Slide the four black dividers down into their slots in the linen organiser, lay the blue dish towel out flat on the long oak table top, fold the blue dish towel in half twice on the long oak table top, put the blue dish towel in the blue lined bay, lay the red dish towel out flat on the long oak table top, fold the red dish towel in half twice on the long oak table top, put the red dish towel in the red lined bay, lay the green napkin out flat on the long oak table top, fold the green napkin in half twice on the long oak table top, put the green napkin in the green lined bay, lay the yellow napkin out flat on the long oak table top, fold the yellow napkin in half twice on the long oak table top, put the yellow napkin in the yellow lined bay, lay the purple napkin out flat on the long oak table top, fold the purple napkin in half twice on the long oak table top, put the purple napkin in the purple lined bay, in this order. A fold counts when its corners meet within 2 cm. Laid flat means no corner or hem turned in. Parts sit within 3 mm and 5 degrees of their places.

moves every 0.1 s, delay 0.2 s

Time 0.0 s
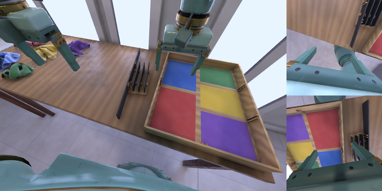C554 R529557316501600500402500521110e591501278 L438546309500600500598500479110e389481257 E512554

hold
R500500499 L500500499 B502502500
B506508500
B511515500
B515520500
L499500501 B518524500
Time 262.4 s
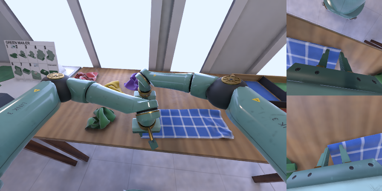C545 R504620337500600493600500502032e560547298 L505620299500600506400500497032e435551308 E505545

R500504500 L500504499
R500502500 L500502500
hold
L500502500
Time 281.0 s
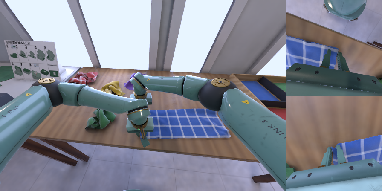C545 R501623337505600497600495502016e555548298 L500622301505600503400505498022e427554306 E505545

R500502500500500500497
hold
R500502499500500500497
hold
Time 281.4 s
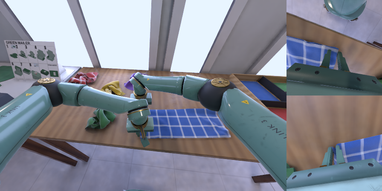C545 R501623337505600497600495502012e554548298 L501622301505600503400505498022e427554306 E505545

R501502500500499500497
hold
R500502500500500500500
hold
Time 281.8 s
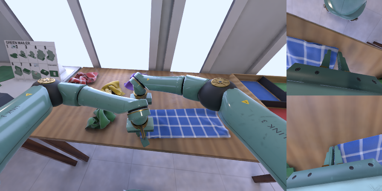C545 R501623337505600497600495503005e554548298 L501622301505600503400505498021e427554306 E505545

hold
L500502499500500500490
L500502499500500500490
L500502500500500500492
L500502500500500500493
L500503499500500500495
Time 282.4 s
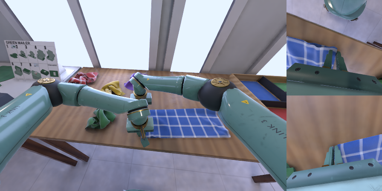C545 R501623337505600497600495502005e554548298 L500622301506600503400506498013e427554306 E505545

hold
L499503499
L499503499499500501500
hold
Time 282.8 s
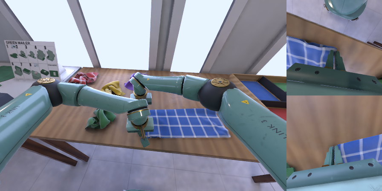C545 R501623337505600497600495502005e554548298 L501622301506600504400506498007e427554306 E505545

hold
hold
R502499500500500501500 L501500499499500501500
R503495500500500502500 L502496499499500502500
R505488501500500503495 L505489500500500504500
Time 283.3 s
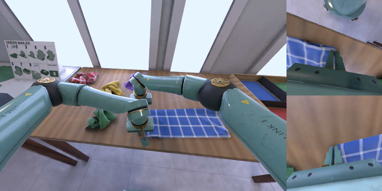C545 R501623337505600497600495502005e554548298 L501622301506600503400506498007e427554306 E505545

R508482500500500504500 L508483500500500504500
R512480499 L512481499500500503500
R514481499500500501500 L514481499
R514482500 L515482500
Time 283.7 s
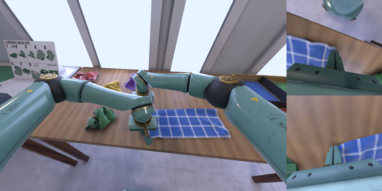C545 R503618337501600497600500502002e560545298 L503618301501600503400501498003e431550307 E505545

R514483500 L514483500
R511487500 L511488500
R506492499 L507492500
R502496499
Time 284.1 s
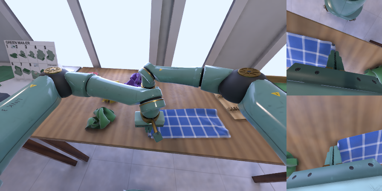C545 R509610337499600497600501502002e567540298 L509610301500600503400500498003e438545308 E505545

hold
R500500500
hold
hold
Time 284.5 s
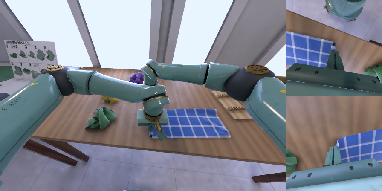C545 R511608337500600497600500502002e569539298 L511608301500600503400500498003e439544309 E505545

hold
R502496499500500501500 L502496499
R505491499 L505492499500500501500
R510485500500500503500 L510486499500500503500
R513481500500500504500 L514481499500500504500
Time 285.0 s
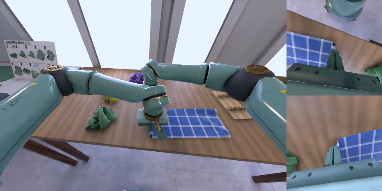C545 R511608337499600497600501502002e570538298 L511608301500600503400500498003e440544309 E505545

R514478500500500504500 L515478499500500504500
R514479500500500504500 L513478499500500504500
R511485500 L510483499500500503500
R507490500500500502500 L507490500500500502500
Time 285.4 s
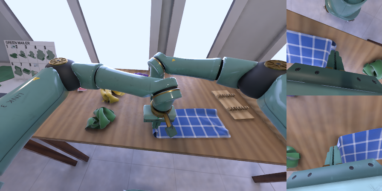C545 R516600337494600498600506502002e577534297 L516600301495600503400495498003e447538309 E505545

L503495500
hold
hold
hold
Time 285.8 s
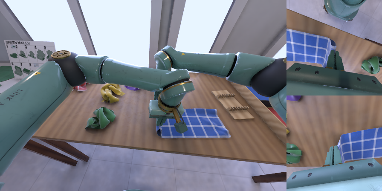C545 R519595337491600498600509502002e582532296 L519595301491600503400492498003e452534308 E505545

hold
B501496500
B502487500
B502475500
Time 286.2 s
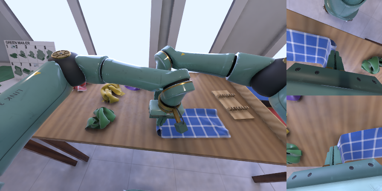C545 R519596337491600497600509502002e582533296 L519595301492600503400492498003e452534308 E505545

B503464500
B505455501
R501499500 B506448501
B507443501
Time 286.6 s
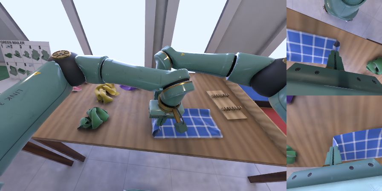C545 R519596337491600498600509502002e579533296 L519595301492600503400492498003e450534308 E505545

B507439501
B507437501
B506438500
B506441500
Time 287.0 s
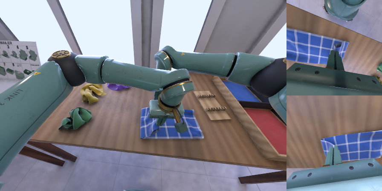C545 R519595337491600497600509502002e578532295 L519595301492600503400492498003e449534308 E505545

B506446501
B505453501
B504463500
B503473500
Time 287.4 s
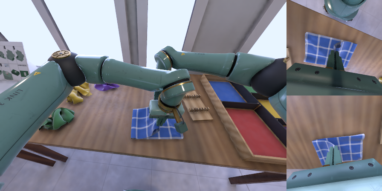C545 R519595337491600497600509502002e579532295 L519595301491600503400492498003e449534308 E505545

B502484500
hold
hold
hold
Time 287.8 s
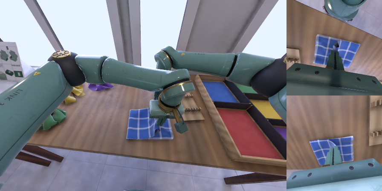C545 R519596337491600497600509502002e581532296 L519595301491600503400491498003e451534308 E505545

hold
hold
hold
hold
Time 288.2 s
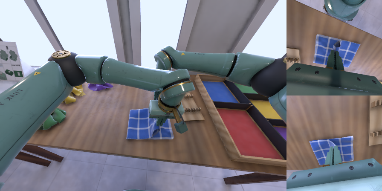C545 R519596337491600497600509502002e581532296 L519595301492600503400492498003e452534308 E505545

hold
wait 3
R498499500 L498499500 B500498500
R496499500 L496499500 B500497500
R495500500 L495500500 B500495500
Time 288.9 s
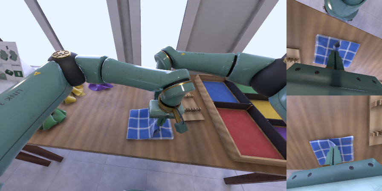C545 R519595337491600497600509502002e582532296 L519595301492600503400492498003e452534308 E505545

R493500500 L493500500 B500493500
R492499500 L492500500 B500492500
R490499501 L491499500 B499491499
R488499501 L489499501 B499489499
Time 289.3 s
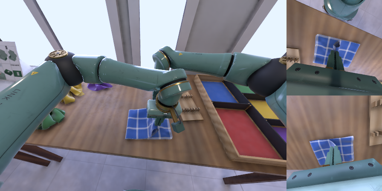C545 R517596338491600497600509502002e580533296 L517595301492600503400492498003e450534308 E505545

R488499500 L487499501 B500487500
R487500501 L487500501 B500486500
R485500502 L486500501 B500486500
R484499501 L484499501 B499485500
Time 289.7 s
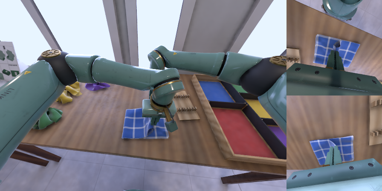C545 R512595338491600497600509502002e575533297 L512595302492600503400492498003e445533309 E505545

R484499501 L484499501 B499484500
R485499501 L485500501 B500484499
R484499502 L484500502 B500484499
R483500502 L483500502 B499484500
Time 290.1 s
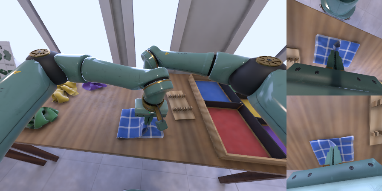C545 R505596339491600497600509502002e569533298 L506595302492600503400492498003e439533309 E505545

R483499501 L483499500 B499484500
R484499501 L484499500 B499484499
R486500502 L486499502 B500485499
R486500501 L486499502 B500486500
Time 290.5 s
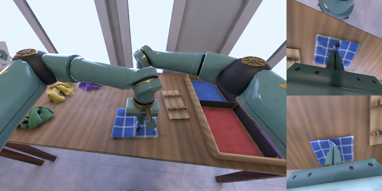C545 R498595340491600497600509502002e561534298 L499595303492600503400492498003e431533308 E505545

R486499501 L486500501 B500486500
R487499500 L488500500 B499487500
R490499501 L490499500 B499489500
R491500501 L490499500 B500491499
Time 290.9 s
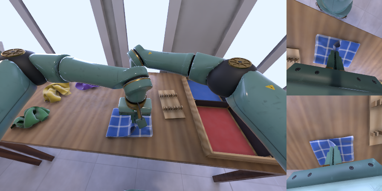C545 R492595340491600497600509502002e554534298 L492595304492600503400492498003e425532307 E505545

R491500501 L491500501 B500492499
R493500501 L494500501 B500493500
R495499499 L496499499 B500495500
L497499499 B500497500
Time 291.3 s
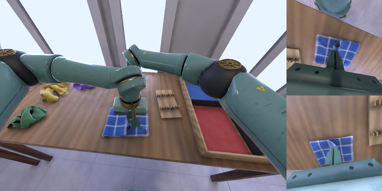C545 R488596341491600497600509502002e549535297 L488595304492600503400492498003e421532306 E505545

R498499500 L498500500500499500500
hold
hold
L500499499
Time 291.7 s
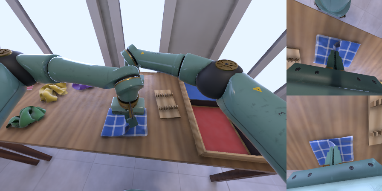C545 R486595341491600497600509502002e547535297 L487595305492600503400492498003e419532305 E505545

hold
hold
R502502499500500501500 L502502499500500501500
R505505498500501502500 L504506499500500502500
R509510497500501504500 L507511498500501504500
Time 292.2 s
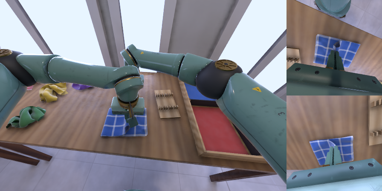C545 R486595341491600497600509502002e547535297 L487595305492600503400492497003e419532305 E505545

R512514496500501506500 L510514497500502505500
R514516496500502506500 L512516497500501506500
R515516497499502506500 L512516497500501506500
R515517497499502507500 L512517497500501506500
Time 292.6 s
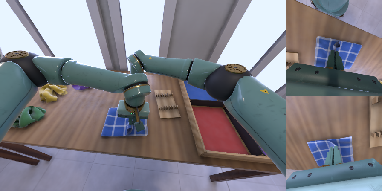C545 R490601340485599498599515501002e555538298 L490601304485599503401485499003e426534307 E505545

R514517497500502507500 L513517497500501507500
R514517498500502508500 L513516497500501508500
R513517498500501508500 L513515498501502508500
R513517499500501509500 L513516499501501508500
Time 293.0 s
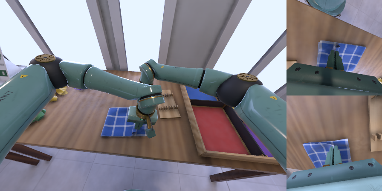C545 R497608339475597498597525498002e567545298 L496608303475597503403475500003e438537309 E505545

R513516500500501510500 L513517500500501509500
R514516500500501509500 L513517500500501508500
R513515500501501507500 L513515500501501507500
R510511500501501505500 L510511499501500505500
